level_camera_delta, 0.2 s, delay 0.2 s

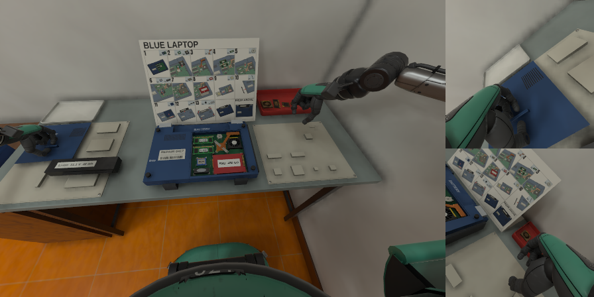R 261 348 396, -1 100 1, -42 -1 91, 21, tips 14 22 124, 15 72 125, 7 44 74, -10 40 66, -22 39 59. L -617 468 341, 1 100 0, 12 0 -99, 9, tips 17 -30 107, 18 -64 108, 6 -44 75, -10 -41 66, -21 -39 60. Base. Head -6 46. Camera 452, 1 80 60, 100 -1 0

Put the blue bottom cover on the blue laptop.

R500500500500500500501t500501500i500500501m499500501r500499499l500500500 L500501500500500500493t500495500i500504500m500500500r500500500l500500500 B500500500
